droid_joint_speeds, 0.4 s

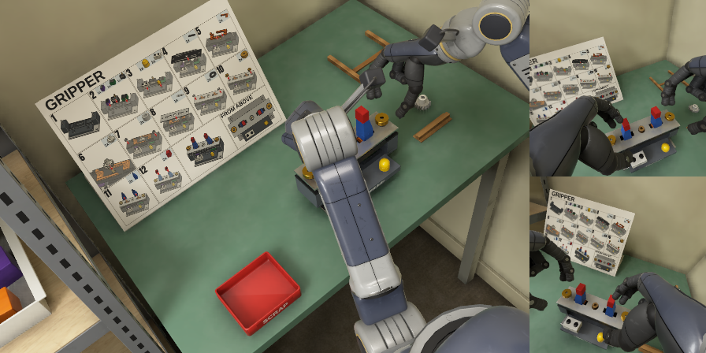R joints 26 37 -31 106 33 -93 31, 524 -122 213, 0 42 -91, 100 -1 0, 46, tips 15 16 124, 24 77 125, 6 77 125, -10 40 66, -22 39 59. L joints -21 36 3 102 6 -95 29, 525 -1 214, 0 -42 -91, -100 0 0, 46, tips 15 -16 125, 24 -77 125, 6 -77 125, -10 -40 66, -21 -39 59. Torso joints 596. Base. Camera 37 369 940, 55 -26 -79, -60 -79 -16

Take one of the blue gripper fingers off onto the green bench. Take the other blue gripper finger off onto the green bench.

[-0.11, 0.03, -0.01, -0.46, -0.06, 0.39, -0.14, 0.52, 0.000, 0.000, 0.000, 0.000, 0.000, 0.000, 0.000, 0.000, 0.000, 0.000, 0.000, 0.000, 0.000, 0.000, 0.000, 0.03, 0.06, 0.01, -0.49, 0.02, 0.42, -0.08, 0.52, 0.000, 0.000, 0.000, 0.000, 0.000, 0.000, 0.000, 0.000, 0.000, 0.000, 0.000, 0.000, 0.000, 0.000, 0.000, 0.000, 0.000, 0.000, 0.000]
